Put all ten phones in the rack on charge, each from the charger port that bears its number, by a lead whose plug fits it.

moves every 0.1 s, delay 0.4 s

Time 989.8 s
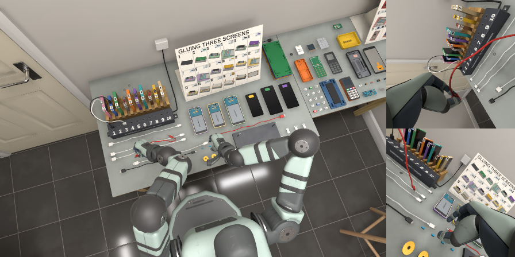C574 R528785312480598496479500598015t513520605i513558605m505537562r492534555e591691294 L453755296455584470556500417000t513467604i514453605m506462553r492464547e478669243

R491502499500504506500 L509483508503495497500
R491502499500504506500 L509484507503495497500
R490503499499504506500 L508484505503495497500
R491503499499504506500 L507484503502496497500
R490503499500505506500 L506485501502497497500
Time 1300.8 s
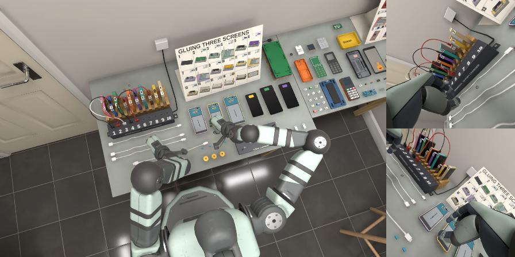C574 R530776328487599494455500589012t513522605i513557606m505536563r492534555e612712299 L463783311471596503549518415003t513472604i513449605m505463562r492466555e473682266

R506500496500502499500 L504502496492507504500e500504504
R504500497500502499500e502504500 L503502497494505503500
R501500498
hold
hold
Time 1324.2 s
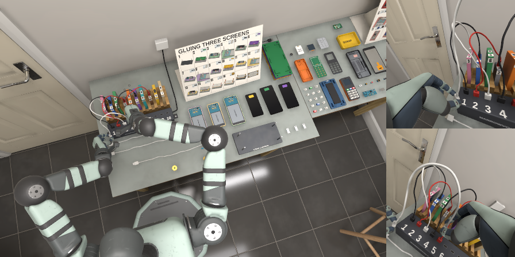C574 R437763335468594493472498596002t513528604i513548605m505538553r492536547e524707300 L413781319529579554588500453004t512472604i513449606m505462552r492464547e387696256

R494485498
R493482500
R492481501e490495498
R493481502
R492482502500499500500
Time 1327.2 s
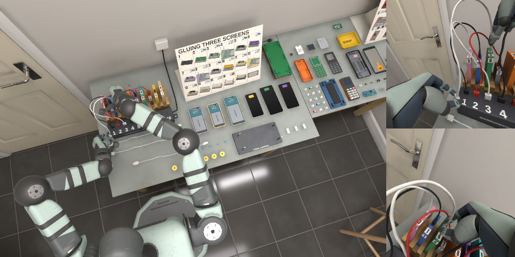C574 R420760355468594492471498596002t513528604i513548605m505538553r492536547e501709298 L413781319529579554588500453004t512472604i514449606m505462552r492464547e387696256

Lt501491498i501511496
hold
R502500498
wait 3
R501499500
R501499501500500501500
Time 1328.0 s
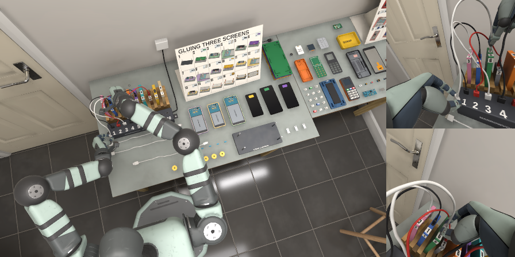C574 R421760355468594492471498596002t513528604i513548605m505538553r492536547e501709298 L413781319529579554588500453005t512473605i513450605m505462552r492464547e387696256

R501499503499500502500
R501500505499500502500
R500501506499500503500
R500501506500501503500
R501501506500501502500
R500500505
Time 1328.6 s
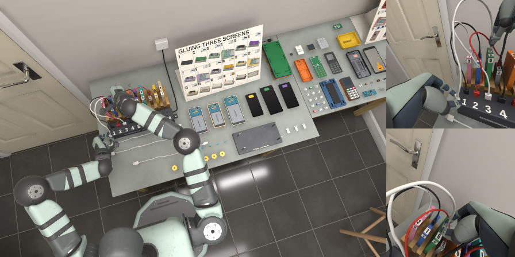C574 R421760356467594492471498596002t513528604i513548605m505538553r492536547e501709298 L413781319529579554588500453005t512473605i513450605m505462552r492464547e387696256

R500501503
R500500502
hold
hold
hold
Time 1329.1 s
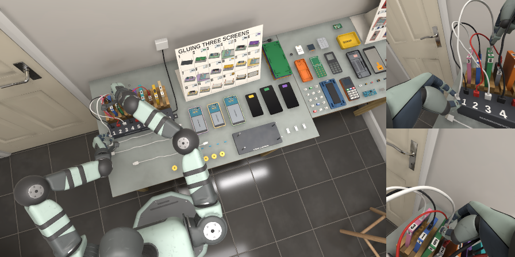C574 R420761360464593491472498596002t513528604i513548605m505538553r492536547e500711298 L413781319529579554588500453005t512473605i513450605m505462552r492464547e387696256

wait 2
R501501499
R500502499
hold
R500501498
R500501498
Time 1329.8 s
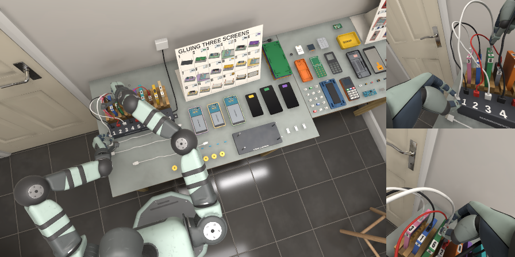C574 R420761360464593491472498596002t513528604i513548605m505538553r492536547e499711298 L413781319529579554588500453005t512473605i513450605m505462552r492464547e387696256

hold
hold
hold
hold
hold
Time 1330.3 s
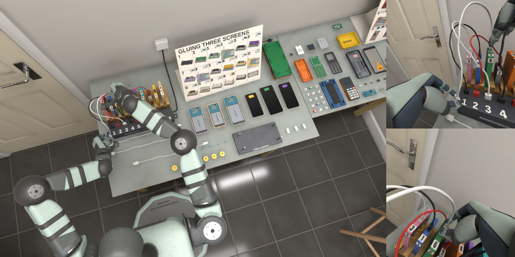C574 R419762360464593491472498596002t513528604i513548605m505538553r492536547e499712298 L413781319529579554588500453005t512473605i513450605m505462552r492464547e387696256

R502500499 Lt501489496i502509497
R502500500
hold
R501501499
hold
R501501499
R501502499
R501502498
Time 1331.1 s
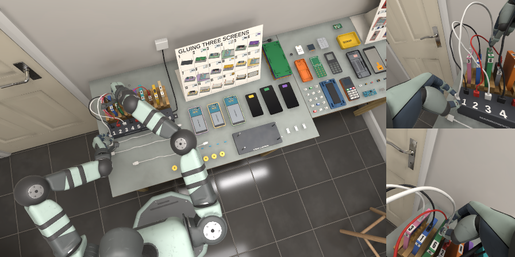C574 R420763361464593491472498596002t513528604i513548605m505538553r492536547e498712298 L413781319529579554588500453004t512473604i514449605m505462552r492464547e387696256

R501499499
hold
hold
R501499498
hold
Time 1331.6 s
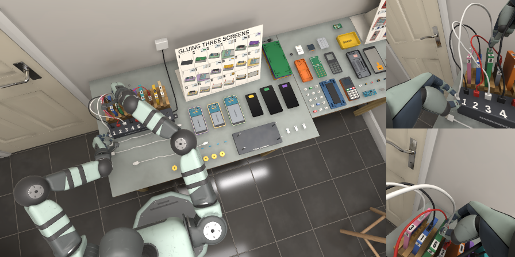C574 R420763361463593491472498596002t513528604i513548605m505538553r492536547e498712298 L413781319529579554588500453004t512473604i514449605m505462552r492464547e387696256

hold
hold
Rt501509498i502490497
R501500498t501513496i502486495
R501501498
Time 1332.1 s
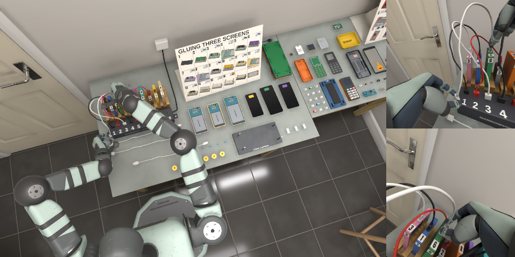C574 R420763361464593491472498596002t513528604i513548605m505538553r492536547e498712298 L413781319529579554588500453004t512473604i514449605m505462552r492464547e387696256

R502502498
Ri503486494
hold
hold
Lt502490497
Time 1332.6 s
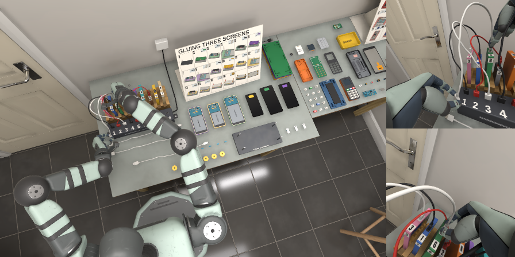C574 R420763361463593492472498596002t513528604i513548605m505538553r492536547e499712298 L413781319529579554588500453004t512473604i514449605m505462552r492464547e387696256

R500502498
hold
hold
R501501498
hold
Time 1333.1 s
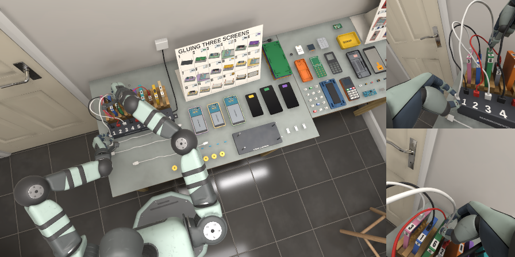C574 R420763361463593492472498596002t513528604i515547605m505538553r492536547e499712298 L413781319529579554588500453005t512473604i514449605m505462552r492464547e387696256

hold
hold
hold
hold
R502501498
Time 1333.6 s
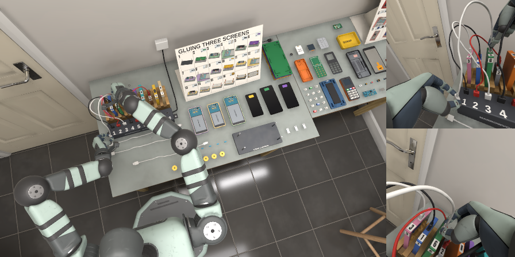C574 R420763361463593492472498596002t513528604i515547605m505538553r492536547e499712298 L413781319529579554588500453005t512473604i514449605m505462552r492464547e387696256

hold
R502501499
hold
hold
hold
hold
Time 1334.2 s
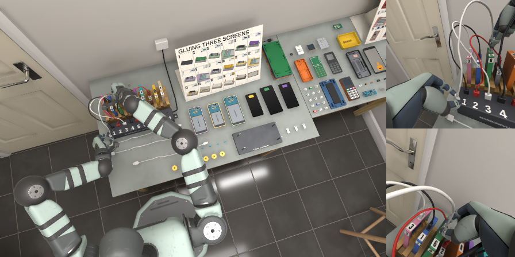C574 R420763361463593492472498596002t513528604i515547605m505538553r492536547e499712298 L413781319529579554588500453005t512473604i514449605m505462552r492464547e387696256

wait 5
R502501498500502500500
R502502498500504500500
R501501498500505500500
R501501498500505500500
R501502498500505500500
R501501498500505500500 Lt503490497
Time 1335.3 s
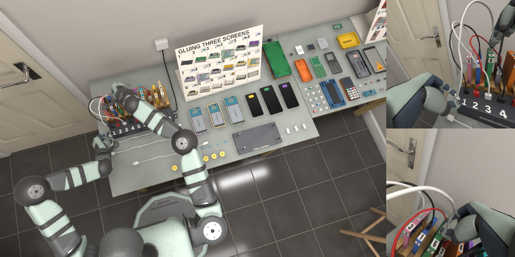C574 R420763361463593492473498596002t513528604i515547605m505538553r492536547e499712298 L413781319529579554588500453005t512473604i514449605m505462552r492464547e387696256

R501501498500505499500
R501501498499504499500
hold
R501502499500501500500
hold
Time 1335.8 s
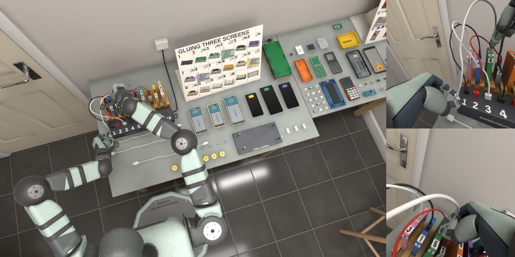C574 R420763361462592495481497598002t512528604i516547605m505538553r492536547e499712298 L413781319529579554588500453005t512473604i514449605m505462552r492464547e387696256

R502501499
hold
hold
Lt500490497
hold
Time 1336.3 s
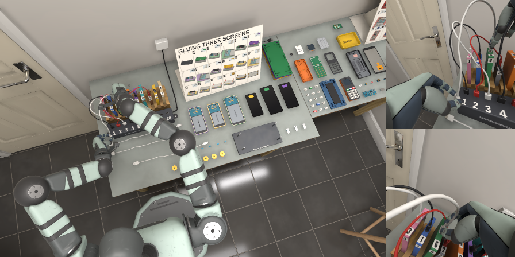C574 R420763361463593497485498599002t512528604i516547605m505538553r492536547e498712298 L413781319529579554588500453005t514473604i514449605m505462552r492464547e387696256

hold
hold
hold
Rt502512496i500488495
R501501499t502511497i500489496
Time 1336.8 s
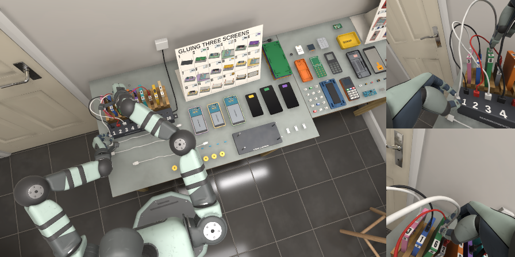C574 R420763361463593497485498599002t512528604i516547605m505538553r492536547e498712298 L413781319529579554588500453005t513473604i514449605m505462552r492464547e387696256

Rt502510497i500490496
hold
R500501499500498500500i501490497
R500501500500497500500t501509497i501491497
R500501500500496500500
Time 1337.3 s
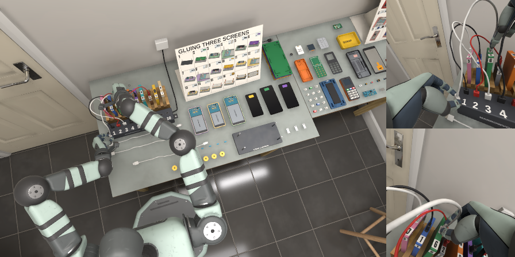C574 R420763361463593497485498599002t512528604i514547605m505538553r492536547e498712297 L413781319529579554588500453005t513473604i514449605m505462552r492464547e387696256

R501501500500496500500t501509498
R501501500500496500500
R501500500500496500500
hold
R501499499
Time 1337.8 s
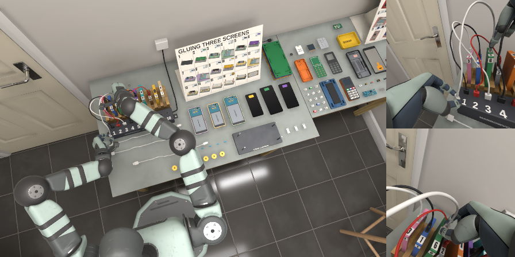C574 R420763361463593495481498598002t512528604i513548605m505538553r492536547e498712298 L413781319529579554588500453005t513473604i514449605m505462552r492464547e387696256

R501498499
R501497499
hold
hold
hold
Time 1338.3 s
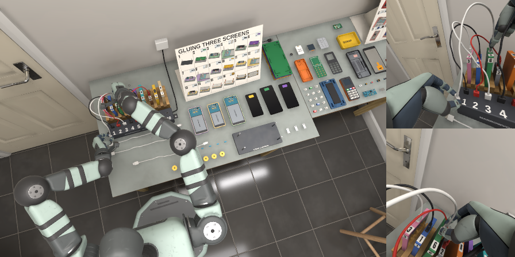C574 R420763361463593493477498597002t513528605i513547605m505538553r492536547e498712298 L413781319529579554588500453005t513473604i514449605m505462552r492464547e387696256

hold
hold
hold
hold
R501500498
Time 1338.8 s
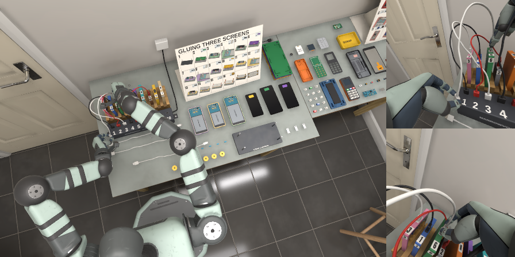C574 R420763361463593493477498597002t512528605i513547605m505538553r492536547e498712298 L413781319529579554588500453005t513473604i514449605m505462552r492464547e387696256

R501501498
hold
R501501499
R500502499
R500502498
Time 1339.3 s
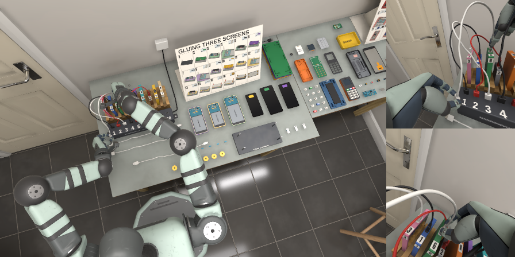C574 R420763361463593493477498597002t512528605i513547605m505538553r492536547e498712298 L413781319529579554588500453005t513473604i514449605m505462552r492464547e387696256

R501502498
R501499499
hold
hold
hold
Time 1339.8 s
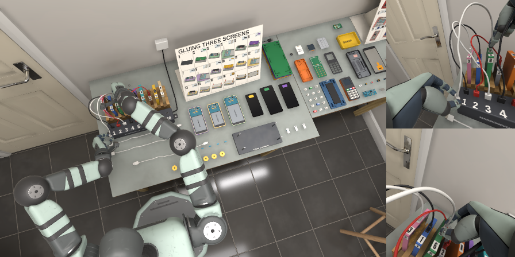C574 R420763361463593493477498597002t512528605i513547605m505538553r492536547e498712298 L413781319529579554588500453005t513473604i514449605m505462552r492464547e387696256

hold
hold
hold
Rt501511496i502489496
R502501499t502515495i503486495
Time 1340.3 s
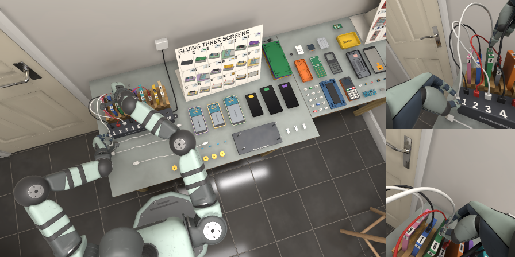C574 R420763361463593493477498597002t512528605i513547605m505538553r492536547e498712298 L413781319529579554588500453005t513473604i514449605m505462552r492464547e387696256

R502502499
R501503498i502485494
hold
R501503499
R501503499
R501504499
hold
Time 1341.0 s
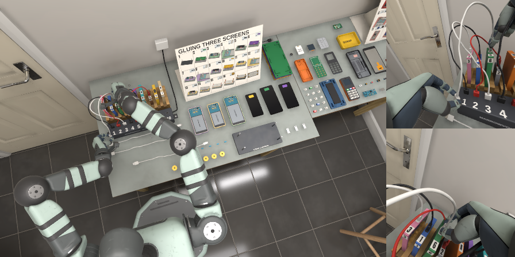C574 R420763361463593493477498597002t513528604i516547606m505538553r492536547e498712298 L413781319529579554588500453005t513473604i514449605m505462552r492464547e387696256

hold
hold
hold
Rt502520492i503481491
Rt502521492i503479490
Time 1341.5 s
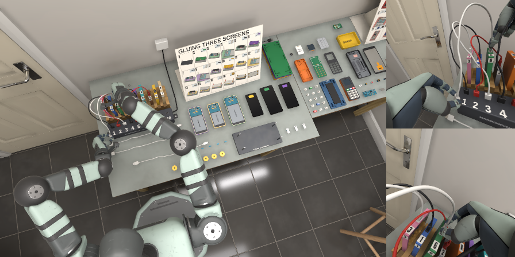C574 R420763361463593494477497597002t513528604i514547605m505538553r492536547e498712298 L413781319529579554588500453005t513473604i514449605m505462552r492464547e387696256

R502505498
hold
hold
R500505499
hold
hold
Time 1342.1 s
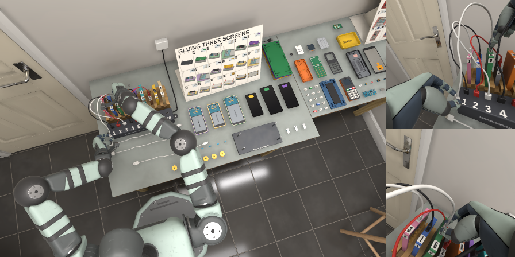C574 R420764361463592494477497597002t513528604i515546605m505538553r492536547e499712298 L413781319529579554588500453005t513473604i514449605m505462552r492464547e387696256

R501506499
hold
hold
R501505499
hold
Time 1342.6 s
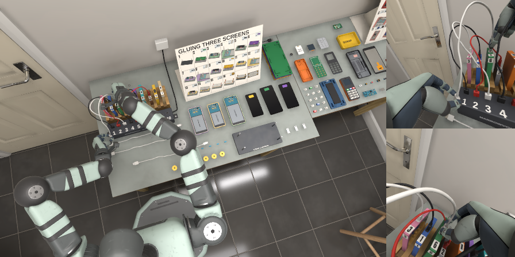C574 R420764361462592494477497597002t512528604i515546605m505538553r492536547e498712298 L413781319529579554588500453005t513473604i514449605m505462552r492464547e387696256

hold
R501502499t502519493i502483492
R501503499t502516495i502485494
Rt501515495i501487494
R500502498t501513496i499488495
R500501498i498489495
R500501498t501512496i501489496
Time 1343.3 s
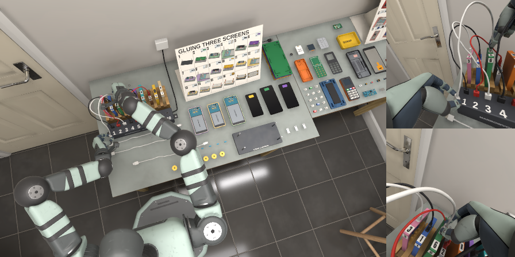C574 R420763361463592494477497597002t512528604i515546605m505538553r492536547e498712298 L413781319529579554588500453005t513473604i514449605m505462552r492464547e387696256

R501500499t501511497i501490497
R501499499
R501499498
R501498498500501500500
R501498498500502500500
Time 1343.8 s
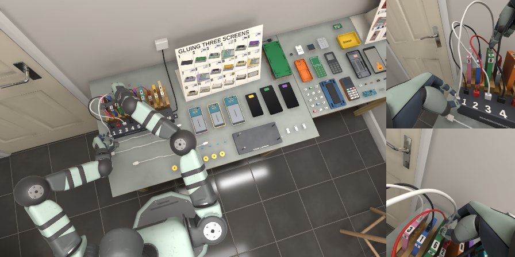C574 R420763361463593493477498597002t512528605i514547605m505538553r492536547e498712298 L413781319529579554588500453005t513473604i514449605m505462552r492464547e387696256

R501498498500502500500
hold
R501498498
hold
hold
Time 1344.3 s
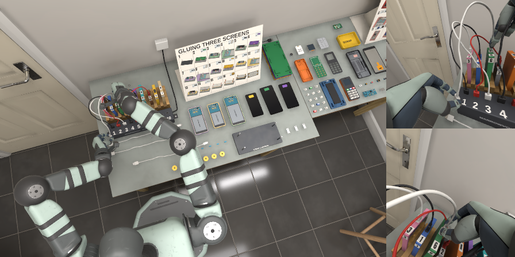C574 R420763361463593494478498598002t512528605i513547606m505538553r492536547e498712298 L413781319529579554588500453005t513473604i514449605m505462552r492464547e387696256

hold
L496500502500502500500
L490501505500505500500
L482502508500508500500
L478503510500510500500
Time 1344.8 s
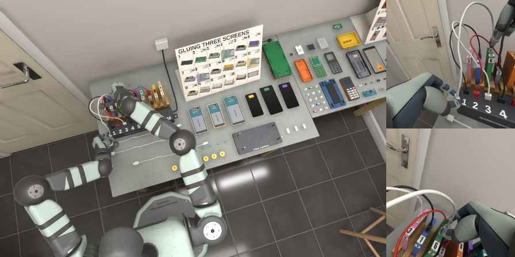C574 R420763361463593494479498598002t511528605i513548606m505538553r492536547e498711297 L413781319529579554588500453005t513473604i514449605m505462552r492464547e387696256

L476503513500512500500t500489497i501512496
L476503515500513500500t500487496i501514495
L478503516500514500500t501485495i502516494
L481503516501514500500t502483494i503517493
L484504517501514500500t503481493i504519492
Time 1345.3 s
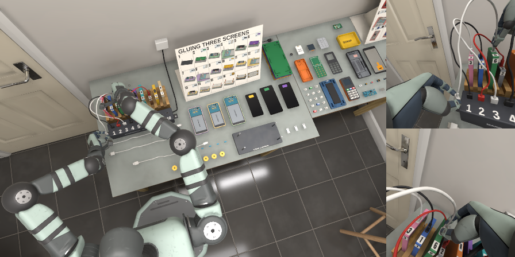C574 R420763361463593494479498598002t511528605i513548606m505538553r492536547e498711297 L405783323535579550582500443005t513473604i514449605m505462552r492464547e373700248

L486504518500514500500t503479492i504520491
L487503517500513500500t502485496i502515495
L490503514501512500500t502487496i502513496
L493503511501509500500t502490497i502510497
L497502507500506500500
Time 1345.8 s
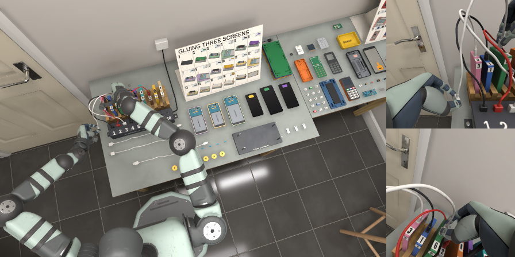C574 R420763361463593494479498598002t511528605i513548606m505538553r492536547e498711297 L395785332546579541566500425004t512473604i513450605m505462552r492464547e365706242

L500500504500503500500
Lt501490497
hold
hold
hold
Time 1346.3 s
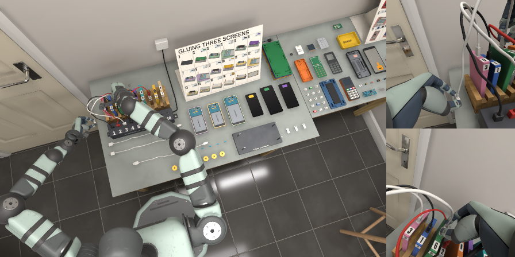C574 R420763361463593494479498598002t511528605i513548606m505538553r492536547e498711297 L391787338553579532552500415005t512473604i514449606m505462552r492464547e364710244

hold
hold
L502500499
hold
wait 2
Rt503516495i503484494
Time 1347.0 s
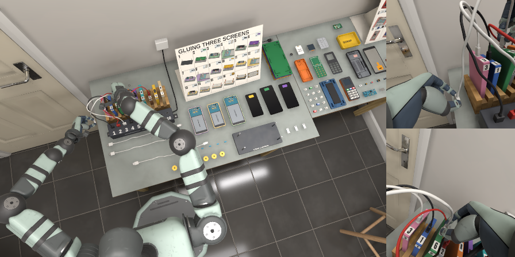C574 R420763361463593494479498598002t511528605i513548606m505538553r492536547e498711297 L391787338553579532552500415005t512473604i514449606m505462552r492464547e364710244

R501501499500501500500t503522492i504478490
R501503499500502500500t503523491i504478489
R502504498500502500500i503478489
R502505498500502500500 L501499500
R502504499500502500500
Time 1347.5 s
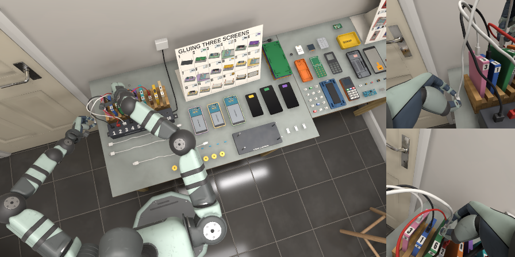C574 R420763361463593494479498598001t511528605i514547606m505538553r492536547e498712297 L391787338553579532552500415005t512473604i514449606m505462552r492464547e364710244

R502504499500502500500
hold
R502504499499501500500 Lt502490497
hold
hold
